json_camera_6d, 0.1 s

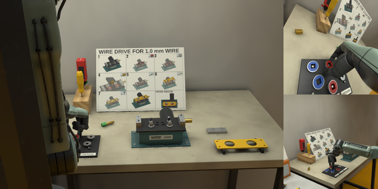R -265 162 1268, 1 91 42, 53 -36 77, 17, tips 20 31 149, 20 82 150, 8 52 81, -13 49 72. Base. Camera 699, -1 -91 -42
{"arm": {"position": [-0.265, 0.162, 1.268], "rotation": [-0.850, -0.212, 0.482, 0.527, -0.364, 0.768], "gripper": 0.017, "thumb": [0.020, 0.031, 0.149], "index": [0.020, 0.082, 0.150], "middle": [0.008, 0.052, 0.081], "ring": [-0.013, 0.049, 0.072]}, "base": [0.000, 0.000, 0.000]}

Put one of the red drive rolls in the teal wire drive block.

{"arm": {"position": [-0.266, 0.160, 1.265], "rotation": [-0.850, -0.210, 0.482, 0.526, -0.358, 0.771], "gripper": 0.002, "thumb": [0.021, 0.041, 0.147], "index": [0.021, 0.071, 0.147], "middle": [0.008, 0.052, 0.078], "ring": [-0.013, 0.050, 0.069]}, "base": [0.000, 0.000, 0.000]}
